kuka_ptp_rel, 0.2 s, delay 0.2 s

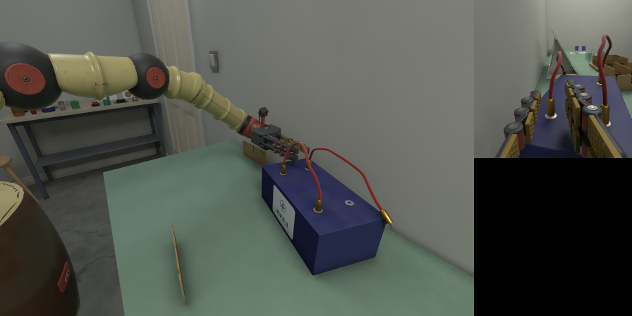R joints -24 85 0 42 -80 99 -52, 825 62 160, 19 -98 -4, -98 -19 0, 32. Torso joints 255. Base. Camera 446 -439 433, 31 85 -43, 93 -36 -4

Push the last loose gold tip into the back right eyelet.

PTP_REL {A1 -0.26, A2 -2.41, A3 0.64, A4 2.26, A5 1.47, A6 -0.81, A7 0.85}
